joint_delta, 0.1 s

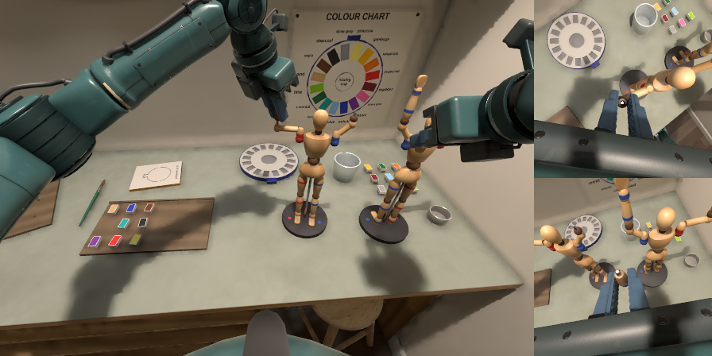R joints 91 71 -65 137 70 -86 61, 433 -249 347, 71 4 -70, 6 -100 0, 14. L joints 90 11 -65 73 75 -90 15, 572 -24 325, 30 -30 -91, -71 -71 0, 14. Torso joints 412. Base. Head 0 41. Camera 113 0 548, 75 0 -66, 0 -100 0

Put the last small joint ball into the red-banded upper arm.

R500500500500500500500486 L493503498507496504503486 B500500500
